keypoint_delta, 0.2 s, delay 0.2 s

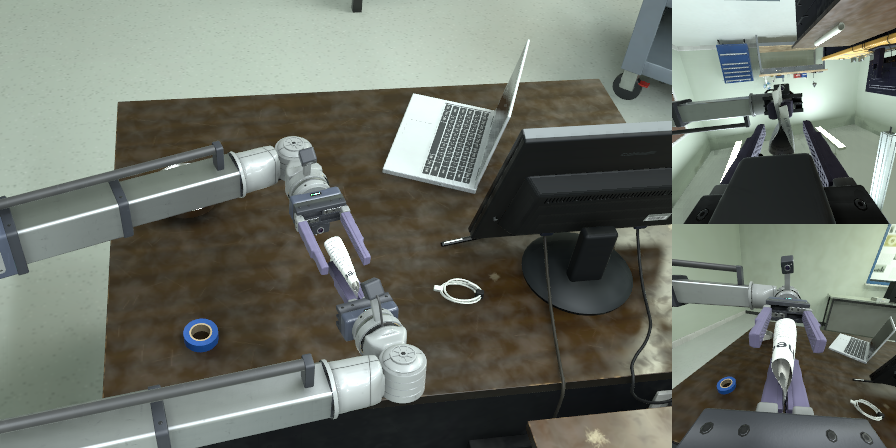R 49 976 898, -35 17 92, 94 0 35, 2. L 56 940 882, 35 2 -94, 94 0 35, 55. Camera 1260, 3 70 71, 100 -5 0

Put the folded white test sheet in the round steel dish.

R500500500504500502496500499 L499500501458500483544500515
